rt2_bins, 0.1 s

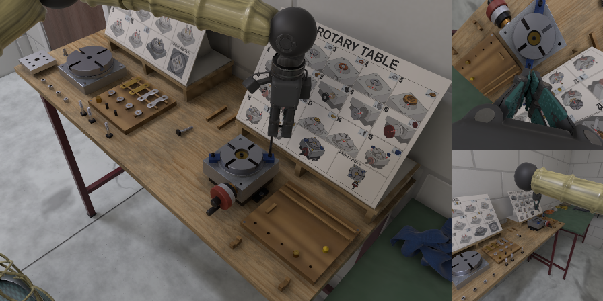R 764 -603 1041, 0 0 -100, 83 55 0, 4. Base. Camera 181 -946 1650, 53 45 -71, 65 -76 0

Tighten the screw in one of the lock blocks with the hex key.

0 128 128 129 128 128 129 255 128 128 128
